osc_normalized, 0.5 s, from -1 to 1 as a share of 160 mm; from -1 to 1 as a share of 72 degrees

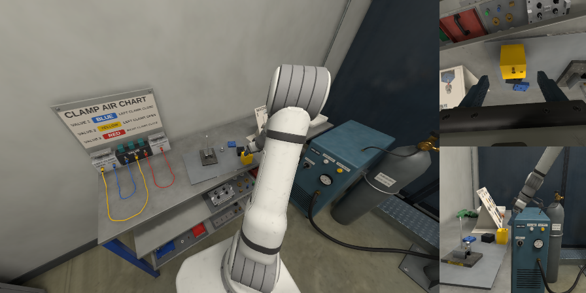R 501 -294 135, 47 -3 -88, 3 100 -2, 80. Camera 1 117 727, 69 -29 -66, -39 -92 0

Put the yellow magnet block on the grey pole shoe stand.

[0.025, -0.005, -0.031, 0.011, -0.012, -0.010, -0.45]
